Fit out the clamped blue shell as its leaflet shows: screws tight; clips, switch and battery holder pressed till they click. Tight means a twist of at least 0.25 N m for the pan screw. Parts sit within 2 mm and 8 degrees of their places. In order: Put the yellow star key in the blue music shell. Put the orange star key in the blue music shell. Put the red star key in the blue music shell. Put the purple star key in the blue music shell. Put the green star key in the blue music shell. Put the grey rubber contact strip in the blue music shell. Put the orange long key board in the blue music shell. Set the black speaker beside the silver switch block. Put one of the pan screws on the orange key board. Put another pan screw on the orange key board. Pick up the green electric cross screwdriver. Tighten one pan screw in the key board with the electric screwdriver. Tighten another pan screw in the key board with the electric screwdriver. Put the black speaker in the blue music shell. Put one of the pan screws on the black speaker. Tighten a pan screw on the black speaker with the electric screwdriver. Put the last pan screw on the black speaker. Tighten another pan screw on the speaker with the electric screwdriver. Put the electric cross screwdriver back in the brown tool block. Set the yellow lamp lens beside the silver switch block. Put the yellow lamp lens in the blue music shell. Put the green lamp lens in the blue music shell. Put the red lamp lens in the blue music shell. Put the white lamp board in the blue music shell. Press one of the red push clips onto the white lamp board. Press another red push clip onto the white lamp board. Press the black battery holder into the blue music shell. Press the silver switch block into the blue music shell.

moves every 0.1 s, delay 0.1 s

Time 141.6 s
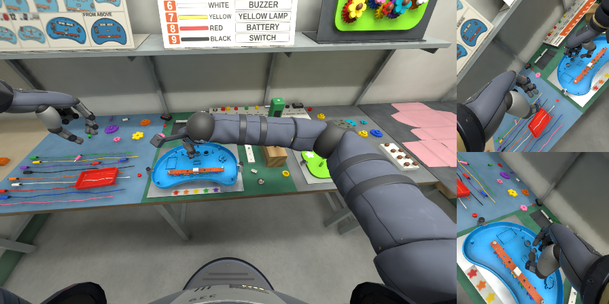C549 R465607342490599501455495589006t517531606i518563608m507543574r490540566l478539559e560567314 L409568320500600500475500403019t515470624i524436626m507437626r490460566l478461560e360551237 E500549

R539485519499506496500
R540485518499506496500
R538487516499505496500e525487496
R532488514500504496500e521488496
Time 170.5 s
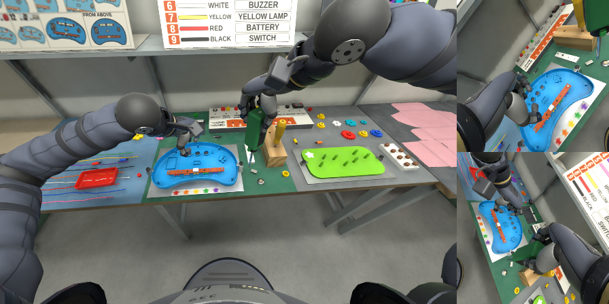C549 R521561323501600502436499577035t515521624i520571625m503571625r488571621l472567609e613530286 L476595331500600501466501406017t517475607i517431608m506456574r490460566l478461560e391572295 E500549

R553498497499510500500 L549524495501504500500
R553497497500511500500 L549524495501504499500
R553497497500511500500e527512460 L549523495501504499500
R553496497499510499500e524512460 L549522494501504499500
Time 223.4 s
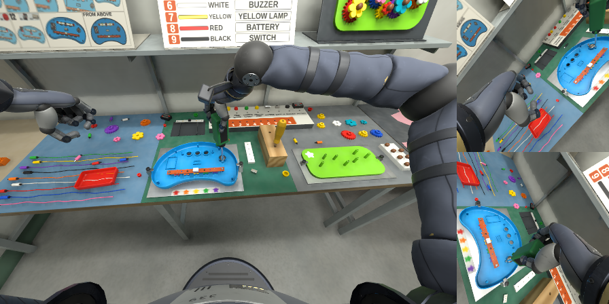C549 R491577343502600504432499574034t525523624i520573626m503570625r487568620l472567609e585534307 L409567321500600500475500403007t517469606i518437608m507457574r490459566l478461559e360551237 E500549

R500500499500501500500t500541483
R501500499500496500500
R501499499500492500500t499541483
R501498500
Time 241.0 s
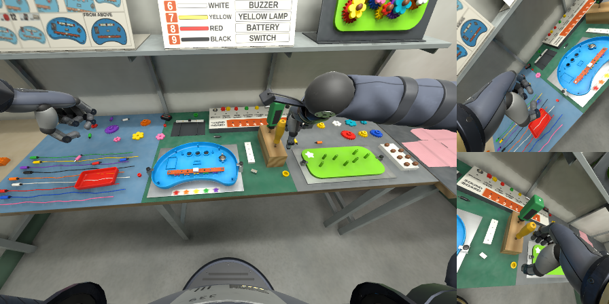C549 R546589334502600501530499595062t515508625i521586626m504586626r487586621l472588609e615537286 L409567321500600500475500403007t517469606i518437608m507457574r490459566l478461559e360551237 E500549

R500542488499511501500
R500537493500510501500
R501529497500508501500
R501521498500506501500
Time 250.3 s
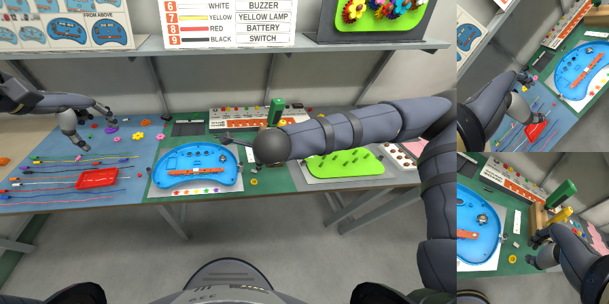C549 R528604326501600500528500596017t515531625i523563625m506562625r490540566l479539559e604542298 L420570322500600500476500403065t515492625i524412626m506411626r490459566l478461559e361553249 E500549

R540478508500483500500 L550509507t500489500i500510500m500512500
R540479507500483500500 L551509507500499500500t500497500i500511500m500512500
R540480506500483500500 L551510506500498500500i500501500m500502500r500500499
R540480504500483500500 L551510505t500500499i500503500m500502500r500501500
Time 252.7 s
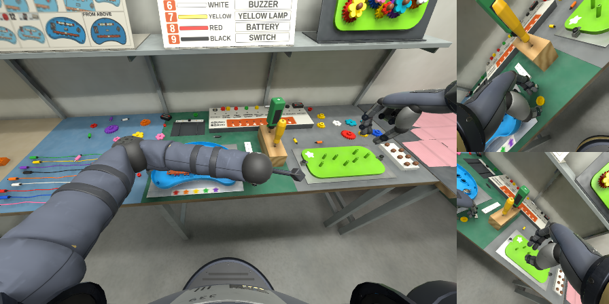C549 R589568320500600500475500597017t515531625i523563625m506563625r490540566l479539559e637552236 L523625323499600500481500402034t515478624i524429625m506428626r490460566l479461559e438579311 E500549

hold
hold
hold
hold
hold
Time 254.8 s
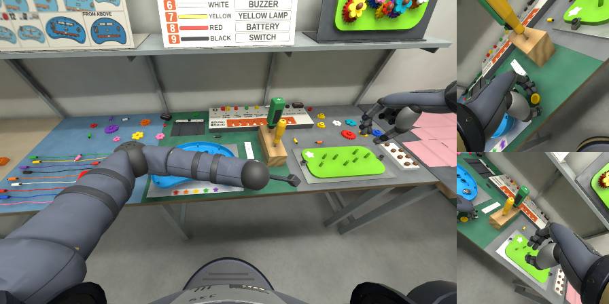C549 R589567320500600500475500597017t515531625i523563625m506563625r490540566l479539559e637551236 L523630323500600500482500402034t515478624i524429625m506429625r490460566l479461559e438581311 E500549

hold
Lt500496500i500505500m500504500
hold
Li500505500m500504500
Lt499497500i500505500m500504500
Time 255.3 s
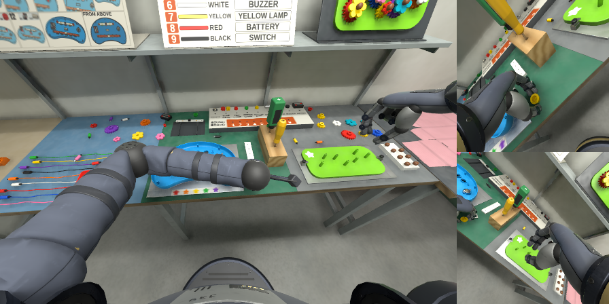C549 R589568320500600500475500597017t515531625i523563625m506563625r490540566l479539559e637551236 L523630323500600500482500402026t516474624i524434625m506432625r490460566l479461559e438581311 E500549

Lm500504500
Lt500497500m500504500
Lt500497500
Lt500499500i500501500m500501500
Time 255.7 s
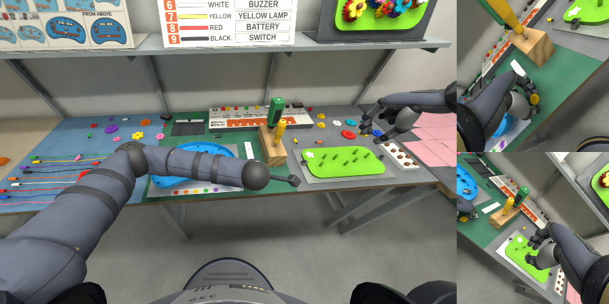C549 R589568320500600500475500597017t515531625i523563625m506563625r490540566l479539559e637551236 L523630323500600500482500402020t515472624i524437625m506436625r490460566l479461559e438581310 E500549

Lt500496499i500503499m500502499r500500498l500500498
Lr500500497l501500497
L500496500t500495499i500504499m500503499
L500490500r500500497l501499497
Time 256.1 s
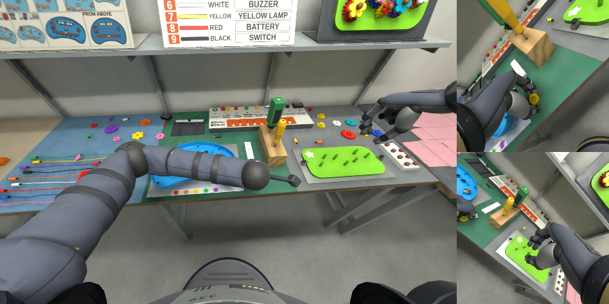C549 R589568320500600500475500597017t515531625i523563625m506563625r490540566l479539559e637551236 L523629323500600500482500402018t515471624i524439625m506437625r490460563l479461557e438581311 E500549

L498481499r500500497
L496471499t501495499i499502500
L490463501r500499498l500499498e491478506
L480460504
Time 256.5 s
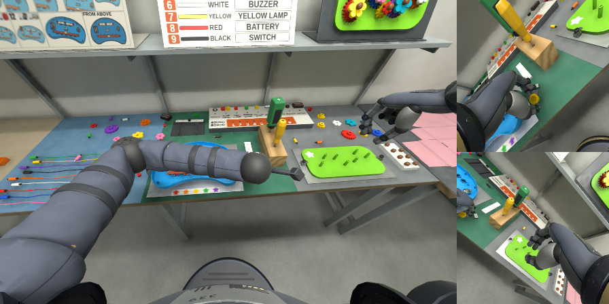C549 R589568320500600500475500597017t515531625i523563625m506563625r490540566l479539559e637551236 L521618323500600500482500402017t515471624i524439625m506437625r490460560l479460555e436575312 E500549

L469465509
L459477514i500503499r500499499
L454488520m500502499
L455497527
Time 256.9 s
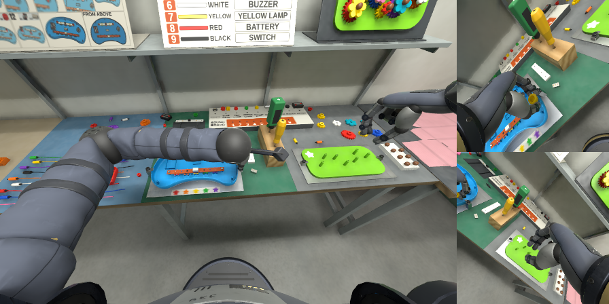C549 R589568320500600500475500597017t515531625i523563625m506563625r490540566l479539559e637551236 L505607329500600500482500402014t516469624i524442625m506438625r490459559l479459553e420569311 E500549

L458501532i500501500m500503500e457495485
L460504535e461496484
L462507537e469498485
L463511536t499498500e473501485
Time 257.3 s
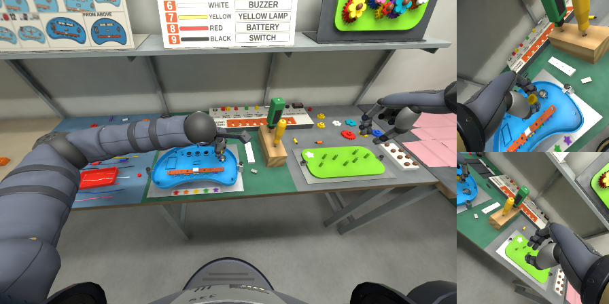C549 R589568320500600500475500597017t515531625i523563625m506563625r490540566l479539559e637551236 L487609344500600500482500402013t516469624i524442625m506438625r490458559l479459553e403568304 E500549

L467515532m500502499r500500501l500501501e480503487
L474520526t499499500m500501499r500500502
L483522518l500501502
L491520509t500499500i500499500r500501502l501500502
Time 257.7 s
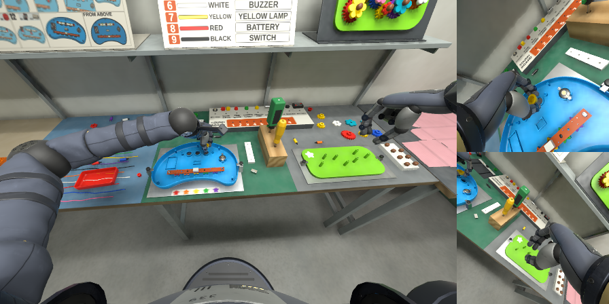C549 R589568320500600500475500597017t515531625i523563625m506563625r490540566l479539559e637551236 L477615355500600499482499402014t515469624i524442625m507438625r490459560l478460554e397570300 E500549

L496515504t499500500m500501500r500501502l501500502
L499509501r500501502
L500504500r500500502l500501502
L500501500t501500500
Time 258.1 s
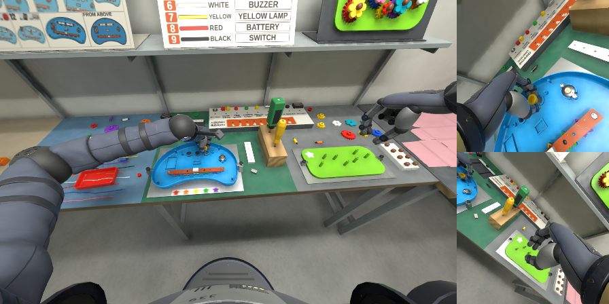C549 R589568320500600500475500597017t515531625i523563625m506563625r490540566l479539559e637551236 L475621357500600500482500402015t515470624i524441625m507438625r490460563l479460557e396573299 E500549

hold
L500500500
Lr500500501
Lt499500500
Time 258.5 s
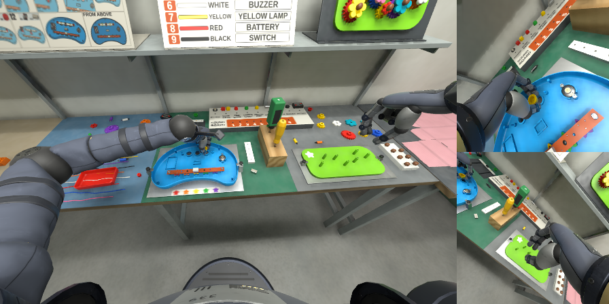C549 R589568320500600500475500597017t515531625i523563625m506563625r490540566l479539559e637551236 L475621357500600500482500402015t516470624i524441625m507438625r490459564l479461558e396573299 E500549

hold
hold
L502504499504500499500t500499500
L504507499508500498500
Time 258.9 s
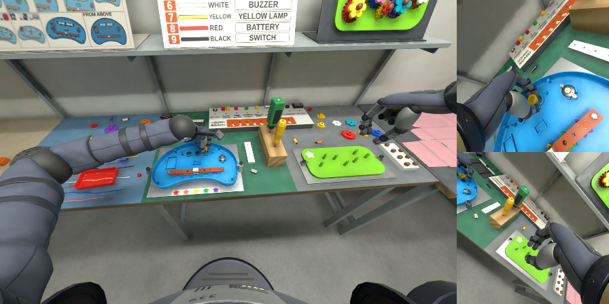C549 R589568320500600500475500597017t515531625i523563625m506563625r490540566l479539559e637551236 L475622357500600502482502402016t515471624i524441625m507438625r490459565l479461558e396574298 E500549

L503506499
hold
hold
hold
hold
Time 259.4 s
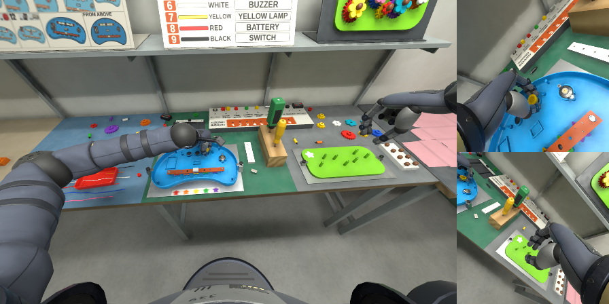C549 R589568320500600500475500597017t515531625i523563625m506563625r490540566l479539559e637551236 L476623357501600507482507402015t515470624i524441625m507438625r490459565l479461558e396575297 E500549

L500501500
L499502501
L499502501
hold
L500501500
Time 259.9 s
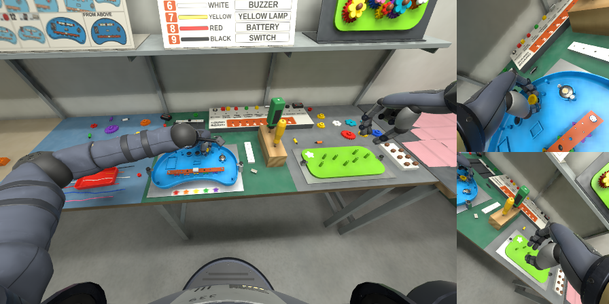C549 R589568320500600500475500597017t515531625i523563625m506563625r490540566l479539559e637551236 L476624357501600507482507402015t515470625i524441625m507438625r490459565l479461558e396576298 E500549

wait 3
Lt501500500
Lt500502500i500498500m500498500
Lt500503500i500497500m500497500
Lt500505500i500495500m500495500
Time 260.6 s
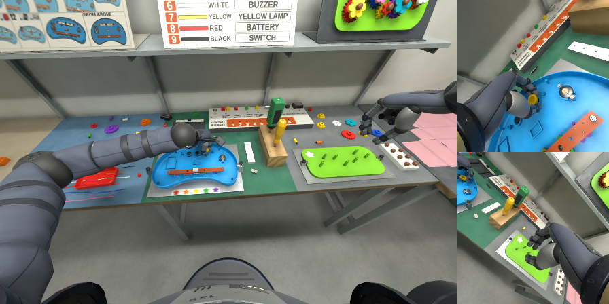C549 R589568320500600500475500597017t515531625i523563625m506563625r490540566l479539559e637551236 L476624357501600507482507402018t516472624i524440625m507437625r490459565l479461558e396576298 E500549

Lt500507500i500492500m500493500
Li500492500r500500501l500500501
Lt499502500
Lt500499500m500497501l500500501
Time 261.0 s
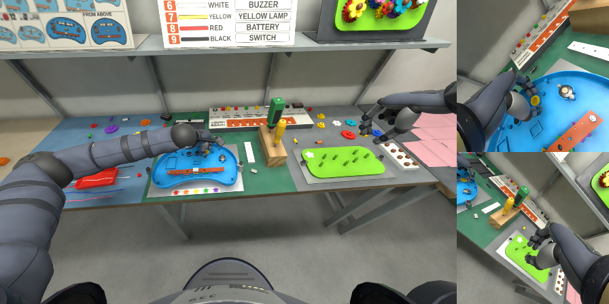C549 R589568320500600500475500597017t515531625i523563625m506563625r490540566l479539559e637551236 L476624357501600507482507402030t515478624i524432625m506433625r490459565l479461558e396576298 E500549

Lm500497501
L500498501t500499500m500496501
L499495501
L499493501m500496501
L500493500i500500501m500497501
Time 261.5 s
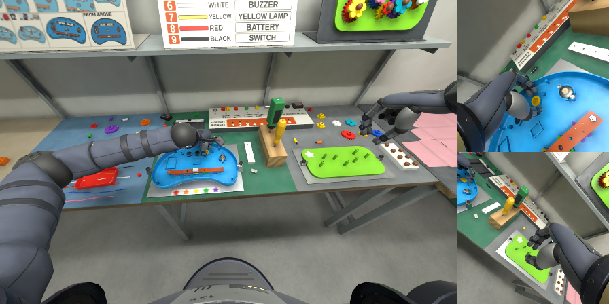C549 R589568320500600500475500597017t515531625i523563625m506563625r490540566l479539559e637551236 L476623357501600507482507402031t515477625i524431625m506430625r490459565l478461559e396575298 E500549

L500493500m500501500
L500494500
L500496500
hold
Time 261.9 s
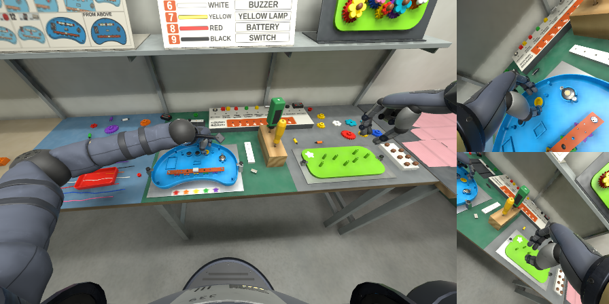C549 R589568320500600500475500597017t515531625i523563625m506563625r490540566l479539559e637551236 L476620357501600507482507402032t515477625i524430626m506429626r490459565l478461559e395574298 E500549

hold
hold
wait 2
R498500501500502500500 L494496498
R496501503500505500500 L488492495e488491494
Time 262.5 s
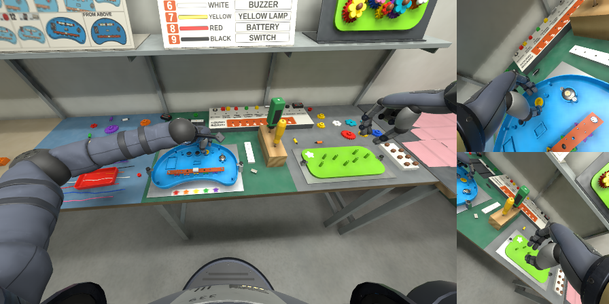C549 R588568320500600500477500597017t515531625i523563625m506563625r490540566l479539559e637551236 L475619357501600507482507402031t515477625i524430626m506430626r490459565l478461559e395574297 E500549

R493501505500509500500 L481487491
R491501506500511500500 L476482486499501500500
R491500506500511500500 L469476484
R492500505500510500500 L465472482499501500500
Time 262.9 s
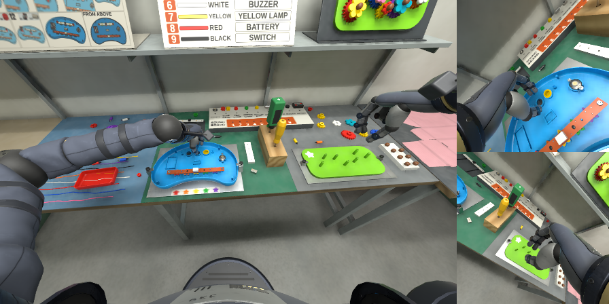C549 R585568322499600500491500600017t515531625i523563625m506563625r490540566l479539559e637549240 L465612352501600506481507402031t515477625i524430626m506430626r490459565l478461559e385568291 E500549

R493500505500511500500 L463470480498502500500
R492500505500512500500 L462469478
R493501505500510499500 L462469478498501500500
R494501504500507499500 L462469479498501501500
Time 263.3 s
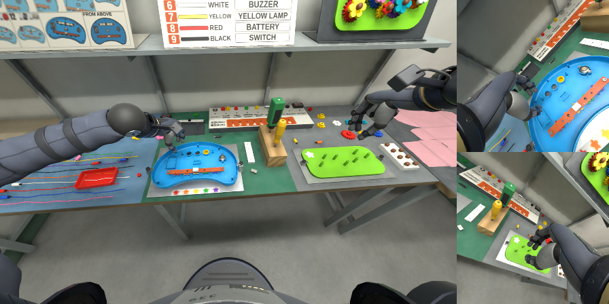C549 R582568324499600500505500600017t515531625i523563625m506563625r490540566l479539559e636547245 L451600344502600505479505402031t515477625i524431626m506430626r490459565l478461559e375563281 E500549

R496501502500505500500 L461470479
R498501501500503500500 L461471480498501500500
L461470480498501500500
L462469479498502501500
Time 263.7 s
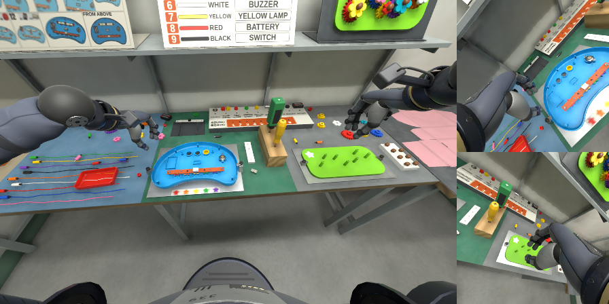C549 R581569325500600500512500599017t515531625i523563625m506563625r490540566l479539559e635545249 L432586334501600503478503403031t515477625i524431626m506430626r490459565l478461559e364555259 E500549

L462468479
L463469480
L466473482498501500500
L471478485
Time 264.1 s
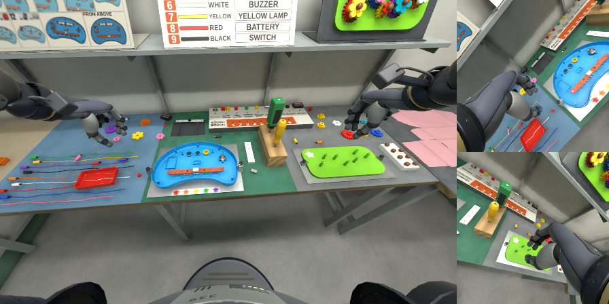C549 R581569325500600500512500599017t515531625i523563625m506563625r490540566l479539559e635545249 L418574326500600502476502403031t515477625i524431626m506430626r490459565l478461559e361552247 E500549

L479484489
L485488492
L490493495
L494496497
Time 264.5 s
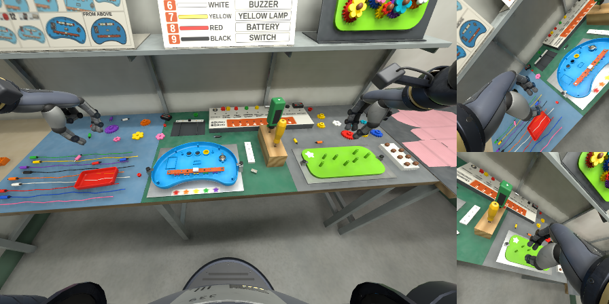C549 R581569325500600500512500599017t515531625i523563625m506563625r490540566l479539559e635545248 L410568321500600501475501403031t515477625i524431626m506430626r490459565l478461559e360551238 E500549

L497498498
hold
hold
hold
B500500496
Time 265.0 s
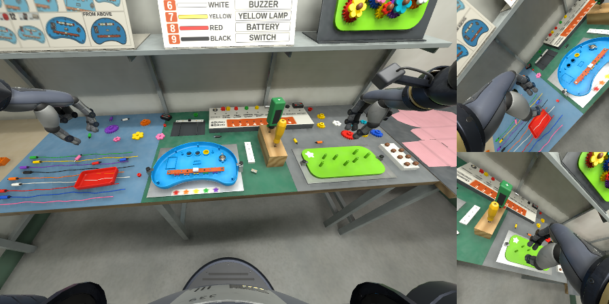C549 R581569325500600500512500599017t515531625i523563625m506563625r490540566l479539559e635545248 L408567321500600500476500403031t515477625i524431626m506430626r490459565l478461559e360551237 E500549

B500500484
B500500468
R502500499 L502500501499501501500 B500500452
B500500440
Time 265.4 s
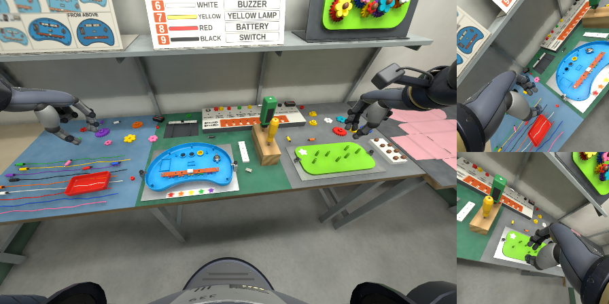C549 R581569325500600500512500599017t515531625i523563625m506563625r490540566l479539559e636545248 L409567321500600500475500403031t515477625i524431626m506430626r490459565l478461559e360551238 E500549

R502500499 L502500501500500500500 B500500433
B500500431
B500500433
B500500440
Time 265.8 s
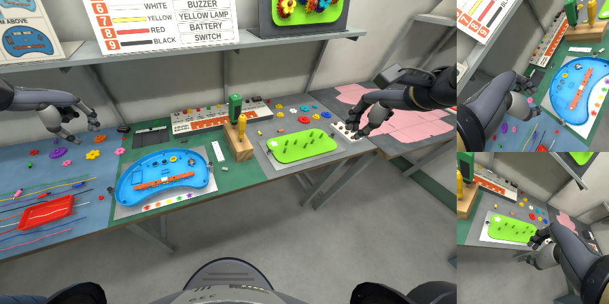C549 R582569325500600500512500599017t515531625i523563625m506563625r490540566l479539559e635545248 L409567321500600500475500403031t515477625i524431626m506430626r490459565l478461559e360551238 E500549

B500500452
B500500467
L498500499 B500500484
R498499501 B506500496
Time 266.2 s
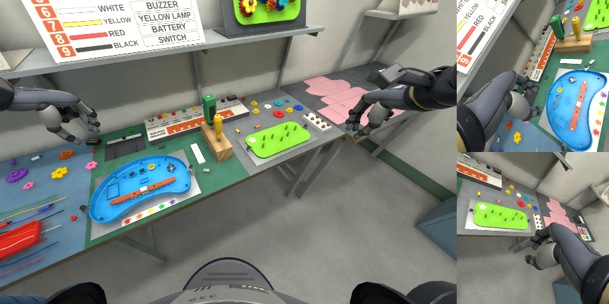C549 R581569325500600500512500599017t515531625i523563625m506563625r490540566l479539559e635545248 L409567321500600500475500403031t515477625i524431626m506430626r490459565l478461559e359551238 E500549

L498500499 B520500501
R499501503 B535500501
B545500500
B547500500
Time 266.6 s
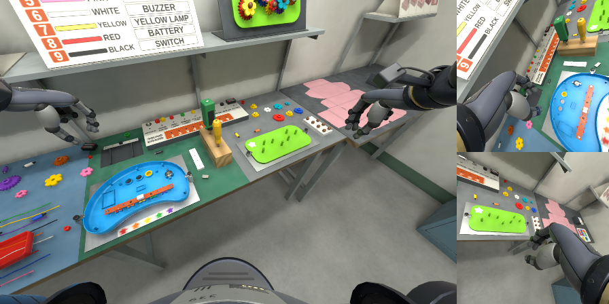C549 R581569325500600500512500599017t515531625i523563625m506563625r490540566l479539559e635545248 L408567321500600500475500403031t515477625i524431626m506430626r490459565l478461559e360551237 E500549

B540500500
B525500500
B509500501
B501500506
